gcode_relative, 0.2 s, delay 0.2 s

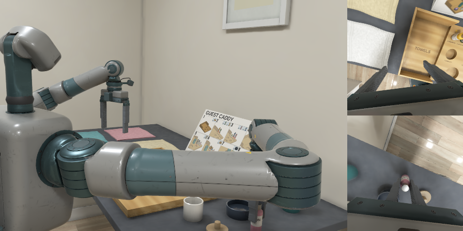R 529 -452 854, 0 0 -100, -99 15 0, 31. L 608 267 995, 0 0 -100, 0 -100 0, 128. Base. Camera -366 -827 1324, 77 61 -18, 62 -78 3

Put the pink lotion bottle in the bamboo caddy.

T1 G91 G1 X0.0 Y0.2 Z19.5 A0.0 B0.0 C0.0 S25.0
